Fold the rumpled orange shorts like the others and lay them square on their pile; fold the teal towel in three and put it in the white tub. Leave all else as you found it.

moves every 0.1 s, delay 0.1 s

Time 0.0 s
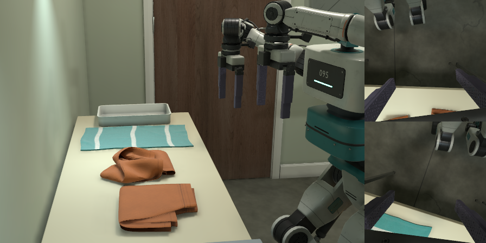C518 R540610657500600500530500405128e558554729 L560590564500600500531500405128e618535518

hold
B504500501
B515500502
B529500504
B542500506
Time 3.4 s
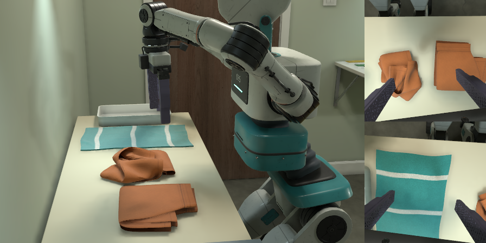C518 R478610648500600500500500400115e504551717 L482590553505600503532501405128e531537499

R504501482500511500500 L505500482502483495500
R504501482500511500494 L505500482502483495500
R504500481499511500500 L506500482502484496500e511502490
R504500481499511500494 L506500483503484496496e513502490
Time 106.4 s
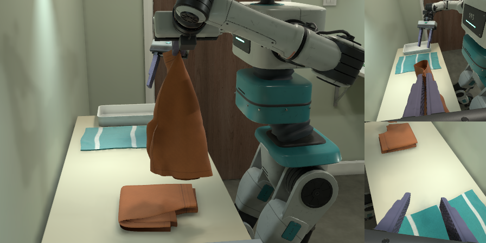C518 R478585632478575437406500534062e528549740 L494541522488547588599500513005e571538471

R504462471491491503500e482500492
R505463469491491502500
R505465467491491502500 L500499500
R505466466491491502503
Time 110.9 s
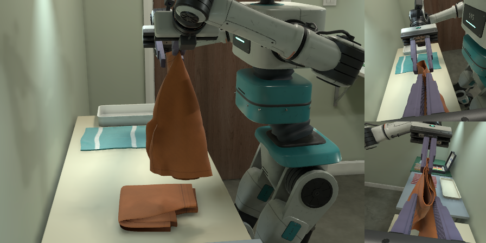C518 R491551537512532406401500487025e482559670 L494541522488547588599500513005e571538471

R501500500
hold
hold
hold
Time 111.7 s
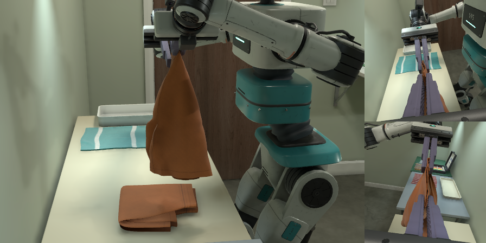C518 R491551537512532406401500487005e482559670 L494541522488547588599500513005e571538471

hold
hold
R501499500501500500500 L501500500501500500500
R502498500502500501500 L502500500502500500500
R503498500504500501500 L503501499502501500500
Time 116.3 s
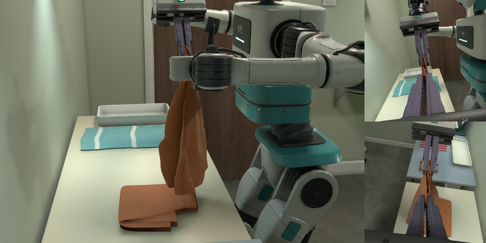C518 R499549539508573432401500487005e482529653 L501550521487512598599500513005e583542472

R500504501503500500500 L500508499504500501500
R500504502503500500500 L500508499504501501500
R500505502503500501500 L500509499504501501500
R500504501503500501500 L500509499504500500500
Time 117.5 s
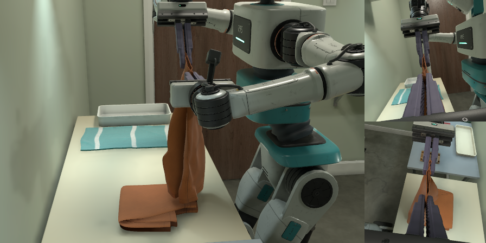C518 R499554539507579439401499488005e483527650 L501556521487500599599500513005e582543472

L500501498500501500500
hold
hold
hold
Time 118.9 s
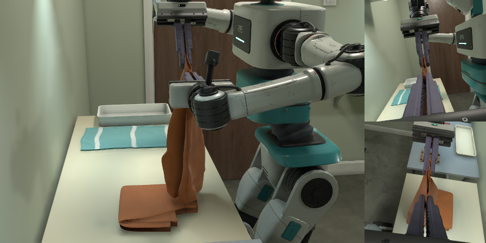C518 R498554538507579439401499487005e484527649 L501556520487499599599500513005e581543471

R493500491499500500500 L494501489498500500500
R491500489 L492502487
R489501488499500500500 L489502487498500500500
R487503489499500500500 L487503488498500500500
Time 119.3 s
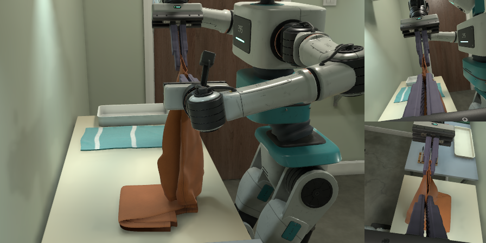C518 R494555533508579439401500487005e485528645 L496557514487502599599500513005e576543471

R485504491 L486504490497500499500
R484506494499500499500 L485506493497500498500
R483507496499500497500 L484506495497499497500
R483507498498500496500 L485507497497499496500
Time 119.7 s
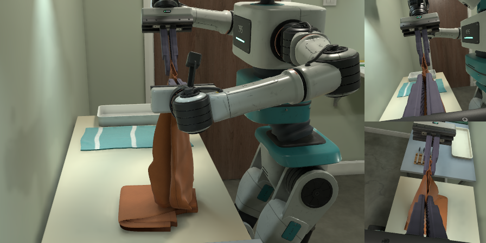C518 R488557530510578438401502487005e485530643 L490559512487505599599498514005e569543471

R485508498498500496500 L485508498497499496500
R485509499499500497500 L485508498497499496500
R485509499499500497500 L486508498496499496500
R485510499499501497500 L486509498496499497500
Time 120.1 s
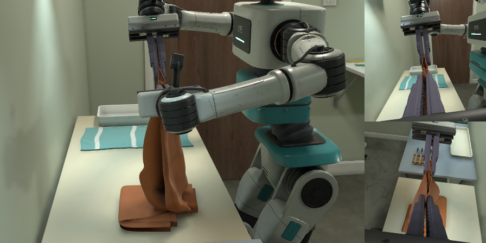C518 R482561529514576437401507487005e485535642 L484563511486511598599493515005e563544472

R486510500498501497500 L486510499497499497500
R486511500498500498500 L486510499497499497500
R486511501499500498500 L487510500496499497500
R487511502499500498500 L488511501496499498500e490498502
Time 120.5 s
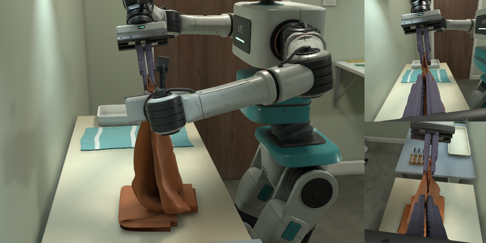C518 R475566529516574435401511487005e484539642 L478567511485516597598489517005e557544473

R487511502 L487511501496499498500e489498503
R486512502499500499500 L487511501496500498500e488499504
R487512502498500498500 L487512501496500498500e486500504
R487512502 L487512501497499498500e488501504
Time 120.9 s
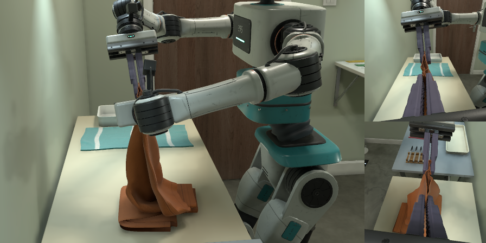C518 R470572530518572433402513487005e484543642 L472572512485522596597488518005e551544474

R487512502499501499500 L487511501497499498500e487500504
R487512501499501498500 L487511500496500498500
R487512502499500498500 L487511500496500498500
R487511502498500498500 L487511501496499498500
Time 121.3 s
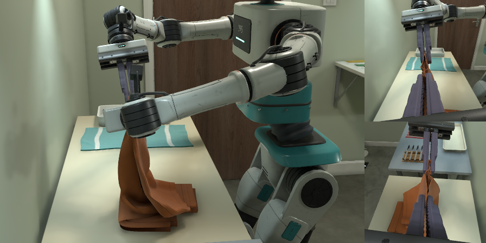C518 R464577531520571432402515487005e485546641 L466577512485527595597486520005e544544477

R487511502 L488511500496499498500
R486512502499500499500 L488511500496500497500
R486512502499500499500 L487512500495500497500
R486512502499500499500 L487512500495500498500
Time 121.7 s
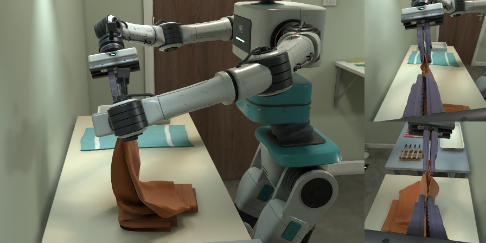C518 R458583531521569430402516487005e486549639 L460582513485533593596484521005e538545480

R487512502499501499500 L487512500496499499500
R486512502 L487512500496499498500
R486512502499501500500 L487512500496500498500
R486512502499502500500 L487513500495500499500
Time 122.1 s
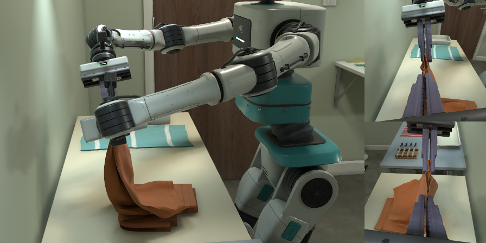C518 R452588531521567429402517487005e487550636 L454587513485538591596483522005e530547484

R486512502500503500500 L487512500495499499500
R488510502500503500500 L489510500496499499500
R490509502500503500500 L491509500497500499500
R492507501 L493508499498500499500
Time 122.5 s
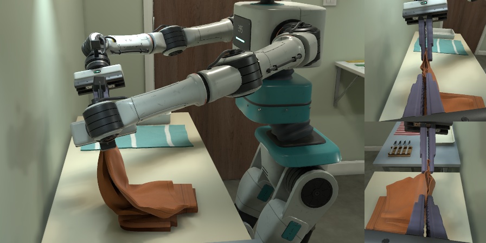C518 R447593532518567428402517491005e489551633 L449592514485543589596483524005e524548489

R494504501500501500500 L495505499498500499500
R497501501 L498502499
hold
hold
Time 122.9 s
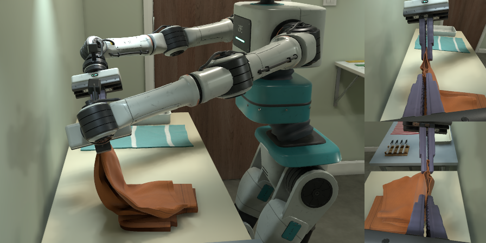C518 R446594532517567427402517492005e490550631 L448593514486544588596483524005e521549491

hold
R501499501500500502500 L503500499500501502500
R504498502500500504500 L506499499500502504500
R508498503500499505500 L509499500500504505500
R511498503500498506500 L512499500501505507500
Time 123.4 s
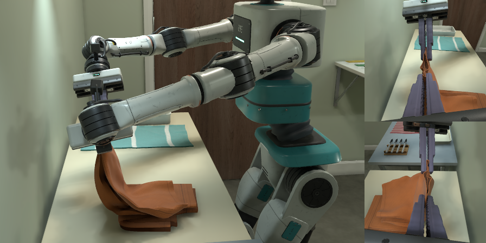C518 R447594532515567428401513492005e487553638 L449593514486543589597487522005e524549489

R514498503500497508500 L515499500501505508500
R517498504500497509500 L517499501500506509500
R518498504499497508500 L519499502500506509500
R518500504498497506500 L520501502500504507500
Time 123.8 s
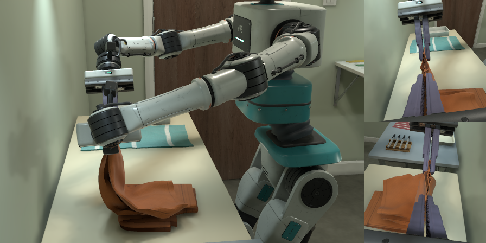C518 R453594533509569428401501488005e484556648 L455593515488541591599499514005e532548483

R519502504499497506500 L520502501499503506500
R520502504499497505500 L519502501499503505500
R519502504498497505500 L519503501499502505500e521496489
R518503504498498505500 L519504501499502505500e520496490
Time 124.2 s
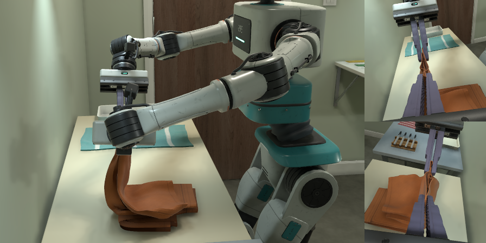C518 R463595534506567426402491484005e483559655 L465594516488540591599508509005e541547478

R518505504498497506500 L519505501499503505500e520497493
R518505504498497507500 L519506501499503506500
R518507504498497507500 L518508501498503507500
R517508503498497507500 L517509501498503507500
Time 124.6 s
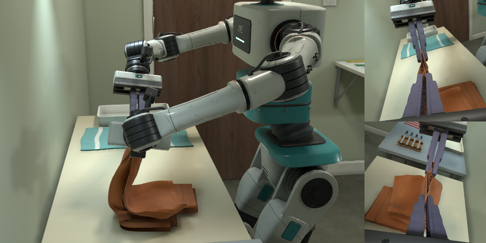C518 R470598535502565424404481481005e483561660 L472597517488540591598517505005e550547475

R516508503499497507500 L517509500499503506500
R516509504499497507500 L516510500499503506500
R516511504498497507500 L516511501498503507500
R515511504498497507500 L515511501498503507500
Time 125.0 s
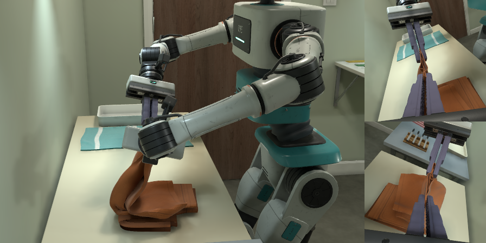C518 R477602536498563423407470478005e483564663 L479601518488540591596526501005e556548473

R515511503498496507500 L514511500498503507500
R515512503498496507500 L514513500498503507500
R514513503498497507500 L514514500499503507500
R513513503499497507500 L513514500499503506500
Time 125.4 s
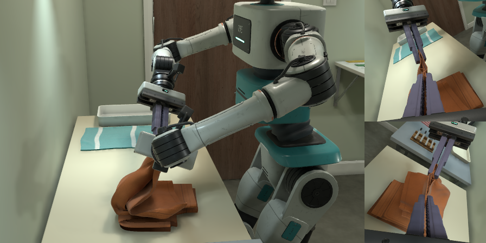C518 R482607537496561421411461474005e484568665 L485606519488540591594535497005e560548472

R513513504499497507500 L512514500498503506500
R513514504498497508500 L512514500498503507500
R513514503498497508500 L512515500498503507500
R512514503499497507500 L511515499498503507500
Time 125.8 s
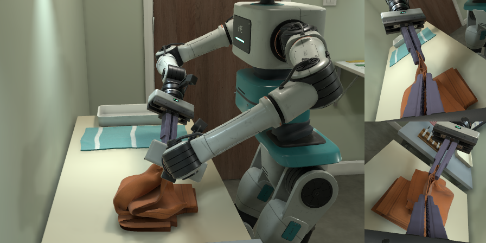C518 R488613538492559419417451472005e487574667 L490612520489540591590543492005e562549472

R511515503499497507500 L511516499498503507500
R511515503498497508500 L510516500498502507500
R511515503498496508500 L510516500498502507500
R511516503499496507500 L509516499498503507500
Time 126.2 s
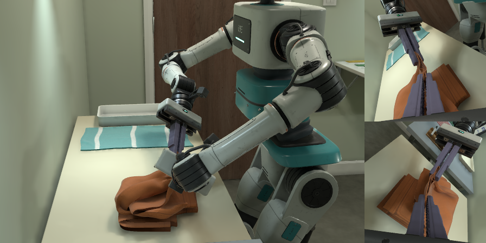C518 R492620538489556418425441470005e490581668 L495619520488540591585552488005e564551472

R510516503499497507500 L508516499498503507500
R509516503499498507500 L508517499498502506500
R508514503499498506500 L507515499499502505500
R506512503499498505500 L505512499499502505500
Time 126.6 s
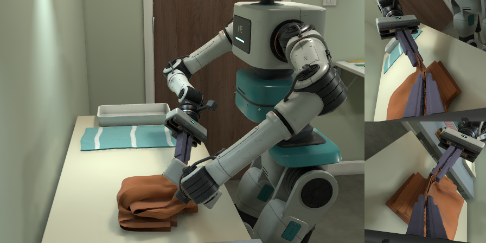C518 R496627538487554417432434468005e495588669 L498626521489540591579559484005e563553472

R505509502499498503500 L503509498498501504500
R504506502500498502500 L501506498
R503503502500499502500 L501504498499500501500
hold
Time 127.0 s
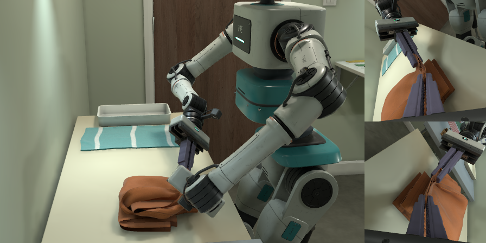C518 R497631539486552416436430467005e497590670 L500630521489540591576562482005e563554473

hold
hold
R502499502500499500515 L500499499499499501515
R503498502 L501499500
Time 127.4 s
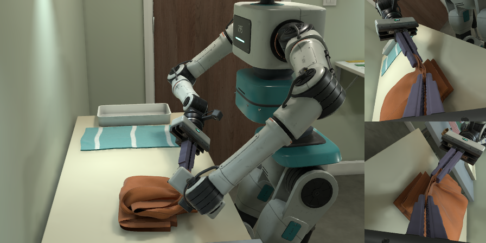C518 R497631539486552416436430467005e497590670 L500630521489540591576562482005e563554473

L501499499
R502499501
hold
R501499500500500500500
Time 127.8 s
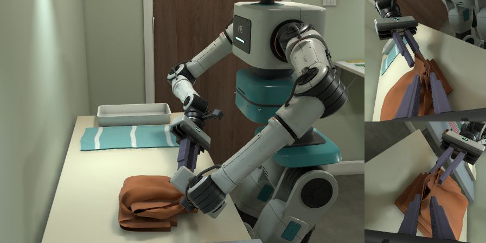C518 R498630539486552416437430467020e497590670 L500630521488540591576562482020e564553472

L500499501
R501500500
hold
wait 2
R502498504 L502498496
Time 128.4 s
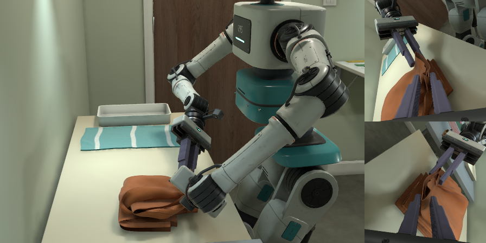C518 R498630539486552416436430467020e497590670 L500629521488541591576563482020e564553472

R504495509 L504497492
R507492514 L507495488
R509489517500500499505e498496515 L509493485500500500504
R507486519501502496500e496492516 L510490483499500499500
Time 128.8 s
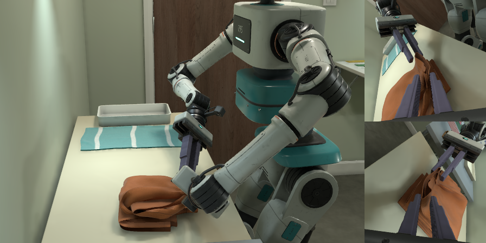C518 R501628544486552416436430467020e497590676 L503628517488541591576563482020e567552472

R504485519501503493507 L509488483499500498505
R502488514502505489500 L508490486499499497500
R501491509503507486500 L505494491498498496500
R501493506503507485500 L504495493497498496500
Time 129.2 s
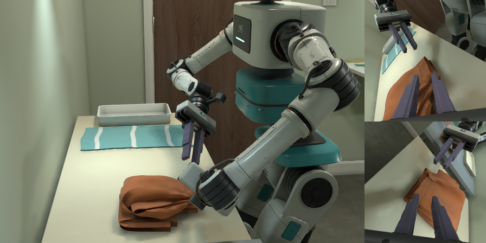C518 R503622551488556418426440470027e495587680 L506623510488543590578559482025e571549471

R500494505503507486503 L503495494497498496500
R500495504503508486500 L502496495497497496500
R501495504503508485500 L502496496497497495503
R501495504503507485500 L502496496497498495500
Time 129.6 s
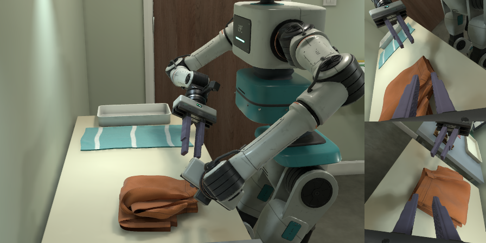C518 R503619553492562422411460478030e495586680 L508621508487548587583553483025e575546471

R500495504503507486504 L502496496497498495504
R499495504503508486500e496495499 L502495496497497494500
R499494505503508485500e496494499 L501494497496496494500
R499494507504507486500 L501493498495496493500
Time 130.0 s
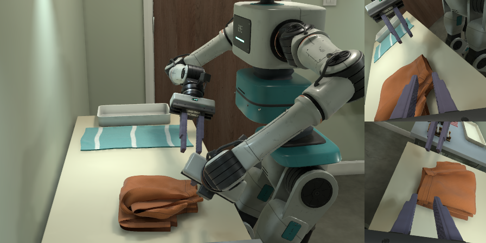C518 R503617555497566425402482487034e493584679 L508619506488553584588545484029e578545471

R497492509505507487503 L501492498494496491500
R495490512506506490500 L500489498492494490500
R494489516506504493500 L497487499491493489500
R493488518506503496500 L494486500490492490500
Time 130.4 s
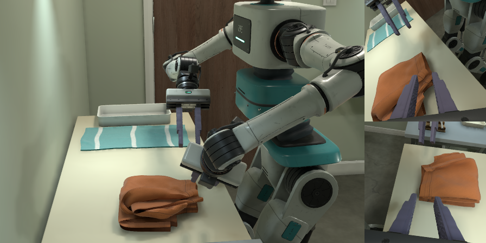C518 R501612561503572431400501497037e491580680 L508614505490565575595528488029e582542472

R492490518505503498500 L491486500490492490500
R491491518505503499500 L489486500489491491500
R491492518505502499503 L488487501489491492500
R490491518504501501500 L487486501489491492500
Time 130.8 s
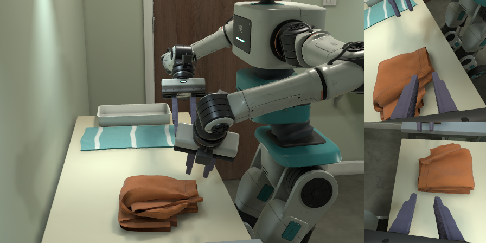C518 R498608568502577436400504501037e489575684 L504609505490577563599515496029e583541472

R490492518504501502500 L486487501489491492500
R490493516504502502500 L487488501490491493500
R492494514504502502500 L489489501491492493500
R493495511503501502500 L491492501493494495500
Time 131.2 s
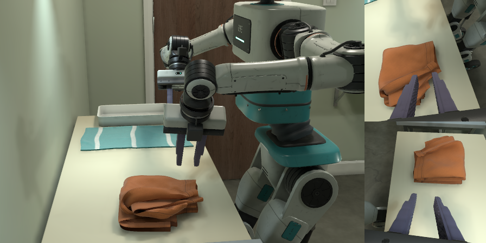C518 R493605576499581441400501504037e488570688 L498603506492587548600504508029e578542471

R495497508502500501500 L493495502495496497500
R498499504 L497497501497498498500
R500499501 L499498500
hold
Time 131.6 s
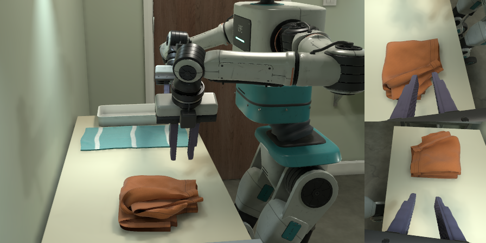C518 R492604579497582443400500504040e488569689 L496601506494591542599500513029e575542471

R500500500
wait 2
L501501500
hold
L501501500
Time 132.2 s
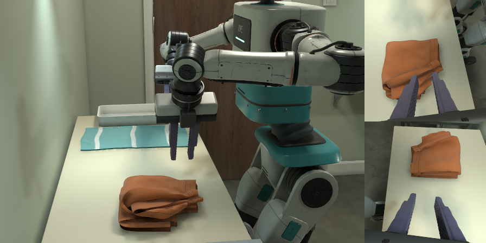C518 R492604579497582443400500504040e488569690 L496601506494591542599500513029e575542471

hold
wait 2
R498500496499500500500 L499500502499499500506
R496501492498499500503 L497500505497497500517
R495501488497498500500 L495500507495496500500
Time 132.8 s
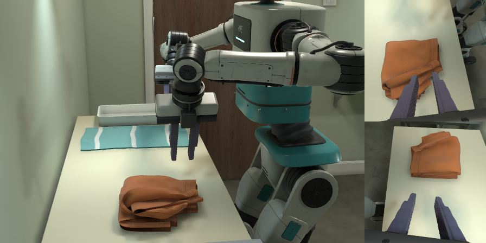C518 R491604578498581442400500504040e488570689 L496601507494591541599500514029e575542471

R494502485495497500504 L495501508493495500531
R493503480493496500500 L494502510492494501500
R491505477493496500500 L492503512491493501513
R490506475493496500500 L492504513490493500500
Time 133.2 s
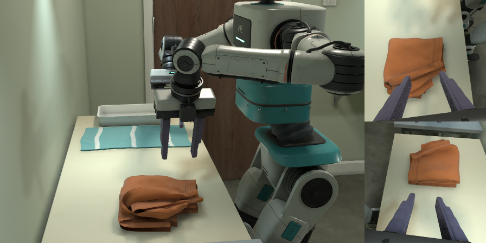C518 R488605569501576435400500498044e489573685 L493602512490596528597503524074e572542471

R491507475493496499504 L493505512490494500511
R491508477493497499500 L494506511491494500500
R491509477492498500500 L495507510492494499508e481499501
R492510477492498500500 L495508509492495499500
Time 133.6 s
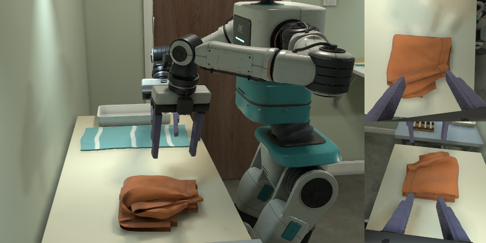C518 R484608559506569428400501493048e490578680 L491604516488598514595507532093e564543472

R492511478493497500500 L495509508493495500506
R493512478494498500500 L497511507493496499500
R493512478494498500503 L497511507494496499500
R493512479494498500500 L497511506495497499500
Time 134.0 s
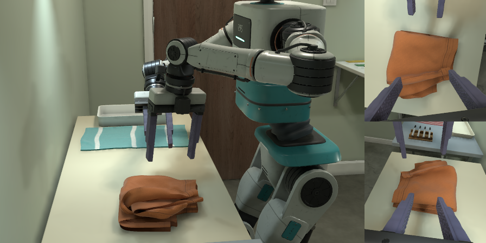C518 R481613549509562422401501489048e492583673 L489609520489599502592509537099e555544473

R493513479494499500500 L498512505495498499500
R493514479494500500500 L499514504495498499500
R494515481494500500500 L500516503496498498500
R495517484495500499500 L500520502497499498500
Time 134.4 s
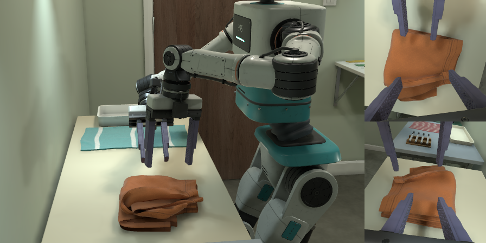C518 R478620540511554417401500487051e495587666 L488615522491599494591511540099e549547475

R496518487496501499500 L500523502497499499500e491504503
R497517491 L500525501
R499517496 L499524501
R500513499500500500497 L500522500
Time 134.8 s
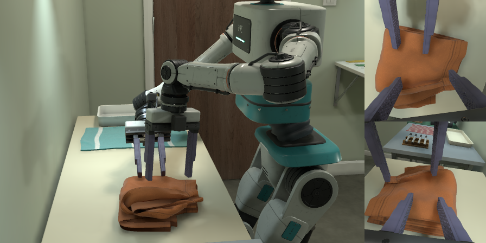C518 R476628535511550414401500487051e498592662 L488626522492599491591511541099e546549476

R500511500 L500518500
R499508500 L500514500
R500505500500500501496 L500510500
R500503500
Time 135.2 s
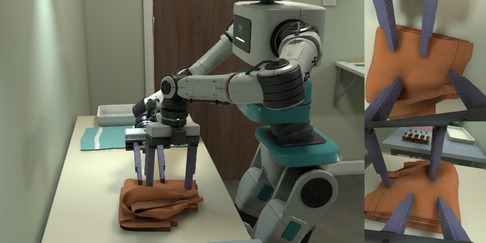C518 R476631535511550414401500487047e500593661 L488632522492599491591511541099e546552477

R500502500501500500503
R500502500 L500501500
hold
hold
